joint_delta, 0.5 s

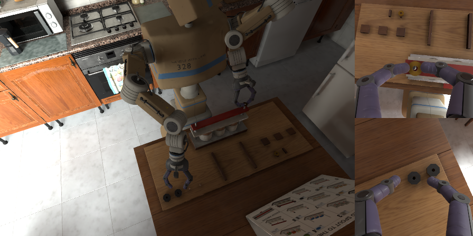R joints 107 16 -126 65 -60 -2 -104, 610 -301 103, 46 -21 -86, -41 -91 1, 45, tips 0 -31 146, 0 31 146. L joints 136 6 -112 123 -70 2 -59, 405 130 203, 52 8 -85, 14 -99 -1, 16, tips 0 18 130, 0 -14 131. Torso joints 525. Base. Camera 860 -330 963, -55 14 -82, 35 94 -7

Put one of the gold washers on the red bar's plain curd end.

R459529543497514442449501t500499500i500500500 L500499500500500500500485t500496498i500506497 B500500500
